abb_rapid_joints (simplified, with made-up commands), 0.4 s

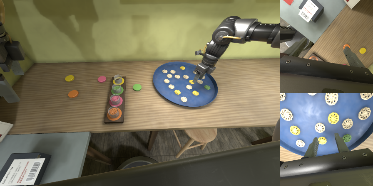R joints 112 49 -124 90 -73 14 -76, 541 -438 84, 1 0 -100, 42 -91 0, 48. L joints 156 25 -133 122 -77 49 93, 383 306 327, -11 28 -95, 93 36 0, 110. Torso joints 655. Base. Head -9 52. Camera 125 -11 544, 61 -9 -78, -15 -99 0
T_ROB_R: MoveAbsJ [111.9,48.9,-123.7,90.0,-72.8,14.0,-76.1], v10, fine, tool0;
T_ROB_R: g_MoveTo 47.8;
T_ROB_L: MoveAbsJ [156.0,24.7,-132.8,121.8,-76.9,48.9,92.8], v10, fine, tool0;
T_ROB_L: g_MoveTo 110.0;
Set_torso [655.0];
Set_base [0.0,0.0,0.0];
Set_head [-8.7,51.6];

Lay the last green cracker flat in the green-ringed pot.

T_ROB_R: MoveAbsJ [112.9,54.4,-129.4,83.4,-70.9,15.2,-88.0], v300, fine, tool0;
T_ROB_L: MoveAbsJ [156.1,24.8,-132.8,121.8,-77.0,48.9,92.7], v10, fine, tool0;
